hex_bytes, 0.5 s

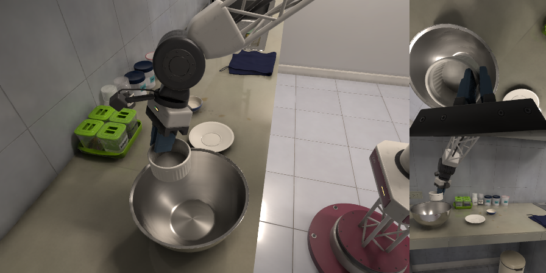R -104 389 401, -28 94 -21, -53 4 85, 11. Camera 592, -2 68 74, 100 2 0

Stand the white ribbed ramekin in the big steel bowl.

621655C4383F7F3761FFF
